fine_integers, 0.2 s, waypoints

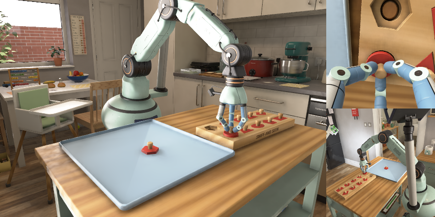R 557 28 944, 0 0 -100, 39 92 0, 13, tips 0 -14 146, 12 7 146, -14 8 146. Base. Camera 1022 -637 1224, -76 59 -26, 61 79 0
55737,2842,94418,-6175,-30801,-31,1304,0,-1372,14593,1197,724,14622,-1374,791,14609,0,0,0

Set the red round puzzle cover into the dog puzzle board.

55742,2831,94309,-6176,-30804,-33,0,0,-374,14075,-88,0,13920,-22,33,13864,2,-1,0
